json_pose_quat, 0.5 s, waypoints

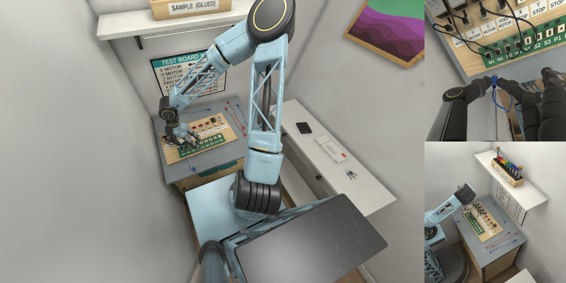R 494 185 174, -3 -1 -100, -36 -93 2, 9, tips 0 -19 175, 30 102 173, 0 13 176, -30 103 174. Base. Camera 5 178 900, 50 -20 -84, -37 -93 0
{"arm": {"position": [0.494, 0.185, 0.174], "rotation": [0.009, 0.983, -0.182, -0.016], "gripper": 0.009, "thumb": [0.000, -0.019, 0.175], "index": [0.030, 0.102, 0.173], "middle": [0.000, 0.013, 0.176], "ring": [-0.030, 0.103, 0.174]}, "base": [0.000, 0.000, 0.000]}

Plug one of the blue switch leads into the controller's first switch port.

{"arm": {"position": [0.510, 0.169, 0.173], "rotation": [0.001, 0.943, -0.330, -0.032], "gripper": 0.000, "thumb": [0.000, -0.005, 0.170], "index": [0.030, 0.097, 0.175], "middle": [0.000, -0.009, 0.165], "ring": [-0.030, 0.108, 0.171]}}
